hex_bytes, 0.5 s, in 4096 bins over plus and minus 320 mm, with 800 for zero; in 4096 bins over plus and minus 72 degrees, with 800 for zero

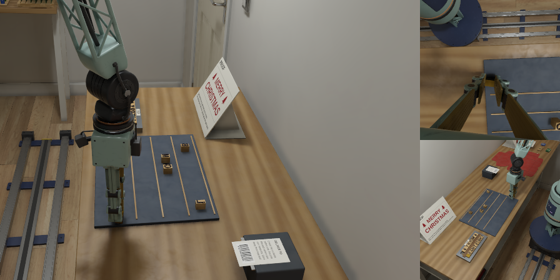R -177 773 950, 0 100 0, -1 0 100, 25. Base. Camera 820, 4 51 86, 100 -7 0

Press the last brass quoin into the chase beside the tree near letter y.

81794A7387FA7F78B3EA7800800800
